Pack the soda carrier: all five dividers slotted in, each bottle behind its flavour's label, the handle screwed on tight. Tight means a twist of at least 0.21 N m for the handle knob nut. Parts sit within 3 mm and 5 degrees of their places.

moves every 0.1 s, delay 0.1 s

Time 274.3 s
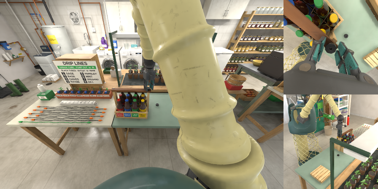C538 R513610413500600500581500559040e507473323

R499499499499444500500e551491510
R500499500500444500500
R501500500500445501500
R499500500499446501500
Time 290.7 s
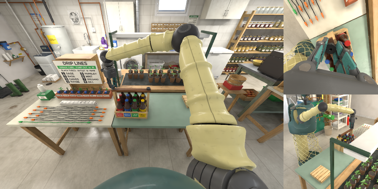C538 R439608416500600500565501576027e547518374

R500499500
hold
hold
hold
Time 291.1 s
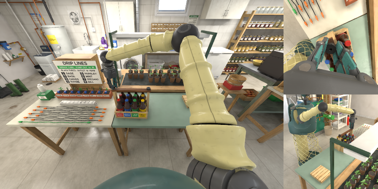C538 R439608416500600500565500576027e547518373

R499500500
hold
R500499500
R500497500500501500500
R499496500
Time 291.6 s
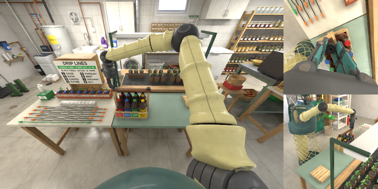C538 R439608416500600500566500575026e548518373

hold
hold
hold
R501499499
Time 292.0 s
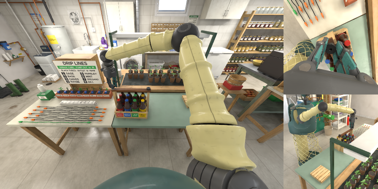C538 R439607416500600500566500575026e547517373

hold
hold
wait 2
R500502499
R500504499
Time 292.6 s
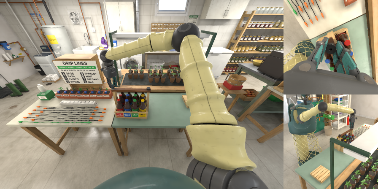C538 R439607415500600500566500575026e548517373

R500505499
R500504500
R500504500
R500504499
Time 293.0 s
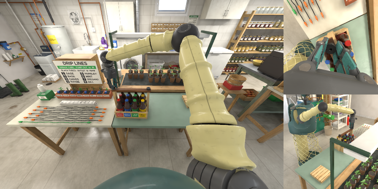C538 R440609415500600500566500575026e547518373

hold
R500500500
hold
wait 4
R500500500500503499500
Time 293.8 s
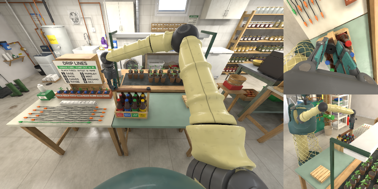C538 R440610415500600500566501575026e547518374

R500500500500522499500
R500500500501543499500
R500500500501553499500e489481489
R500500500500556499500
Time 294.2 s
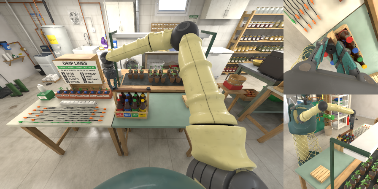C538 R440610416500600500595500531026e544513371

R501500500500556499500
R501500500501556499500
R501500500500556499500e483481486
R501500500500557499500
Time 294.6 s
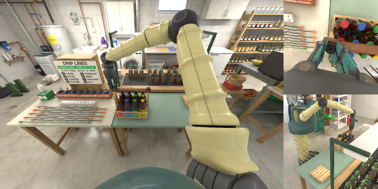C538 R440610416499600500592500460026e538504365

R501500500500557499500
R501501500500557499500
R500501499500558499500e474480480
R501501499500559499500
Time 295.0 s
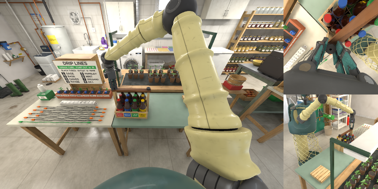C538 R440610415499600500529500404026e528495357

R501501499500559499500
R501501499499559499500
R500501499499560499500
R500501499499558499500e467490477
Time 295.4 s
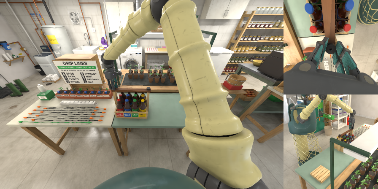C538 R440610415499600500444500417026e515488346

R500501499500559499500
R500501499500560499500
R500501499500560499500
R500501499500558500500
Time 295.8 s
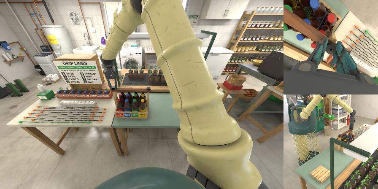C538 R440610415500600500400500492026e499485335

R500501499500559500500
R500501499500559500500
R499501499500555499500e466506479
R499501499500550499500
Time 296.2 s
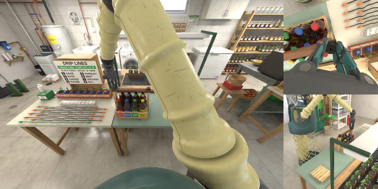C538 R440610415500600500430500571026e484486325

R500500500500546500500e481505488
R500500500500544500500e493503497
R500501500500544500500e500501501
R500501500500543500500e502500502
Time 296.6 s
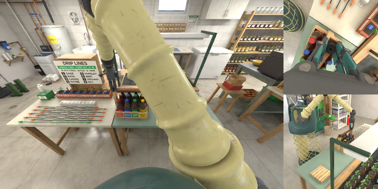C538 R440610415500600500492500600026e480487322

R500501500500543500500e500501501
R500501500500543500500e499501500
R500501500500544500500e500501501
R500501500500544500500e500501501
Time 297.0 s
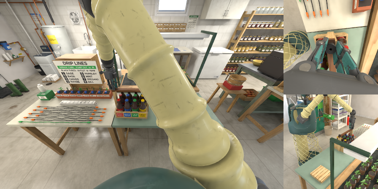C538 R440610415500600500554500584026e480487322

R500501501500542500500e498501500
R500501500500528500500
hold
R500501500500502500500
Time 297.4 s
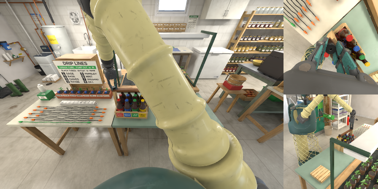C538 R440610415500600500588500548026e478488322

hold
R500501500500500500514
hold
hold
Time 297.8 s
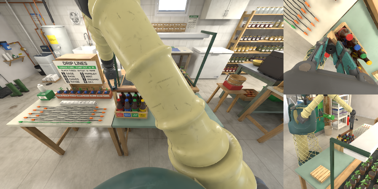C538 R440610415500600500588500547036e478488322

R500499500
R500499500500499500500
R500499500500483500500
R500499499500461500500e526493516
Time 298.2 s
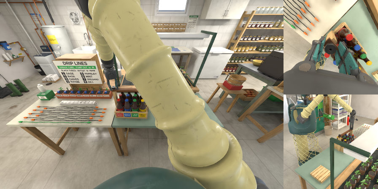C538 R440610416500600500586500551040e480488323

R500499500500448500500
R501499500500445500500
R500499499500444500500e536496523
R499498499499445500500
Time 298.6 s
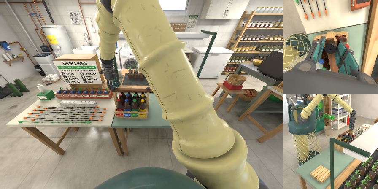C538 R440610415501600501527499596041e494485331

R500498499499444500500
R501499500500444501500e537503524
R500499500500444501500
R500499500500445500500e535509525
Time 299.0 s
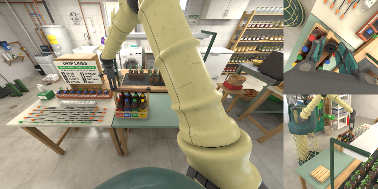C538 R440609415500600500437500578040e509486342

R500500500500445500500
R500501499500444500500
R500500499500444500500e530515524
R499500499499444500500
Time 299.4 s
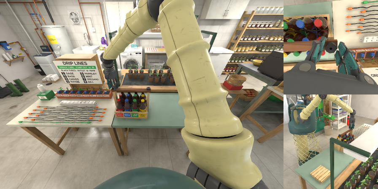C538 R440610415500600501400500505040e523491352

R500500500499445500500
R500500500500445500500e526520521
R500500500500445500500
R500500499500445500500
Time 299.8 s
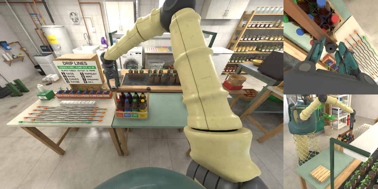C538 R440609415500600500422500438041e534500361

R500500500500444500500e520521517
R499500499500445500500
R500500500500444500500e517522516
R500500500500445500500
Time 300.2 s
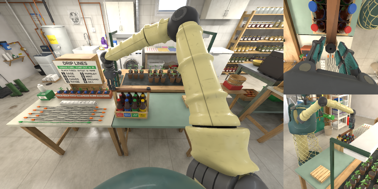C538 R440609415500600500494500400040e542509368

R500501500500445500500
R499500499500445500500e512521512
R499500499499445500500
R500500500499446500500
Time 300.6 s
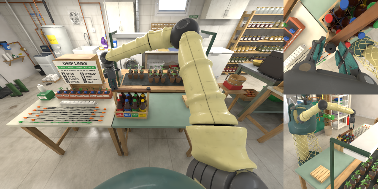C538 R440609415500600500569500428040e547517373

R500500500500446500500e509518509
R500500499500447500500
R500500499500447500500e507517508
R499500500500447500500
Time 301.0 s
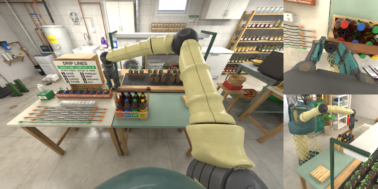C538 R440609415500600500600500500040e550524377

R499500500500457500460
R499500499500478500500
R500500499
hold
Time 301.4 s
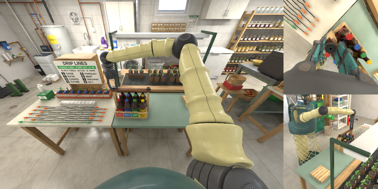C538 R440610415500600500588500548027e551527378

hold
hold
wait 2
R500500499500522500500e500498499
R500500499500544500500
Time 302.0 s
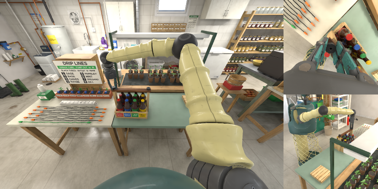C538 R440610415500600500593500537027e551527377

R500500499500553500500
R500500499500553500500e495485493
R500500499500553500500
R500500499500553500500e493484492
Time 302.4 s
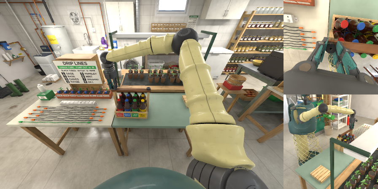C538 R440610415500600500587500451027e548520374

R500500499500554500500
R500500499500555500500e491482490
R500500499500555500500
R500500499500555500500e488481488
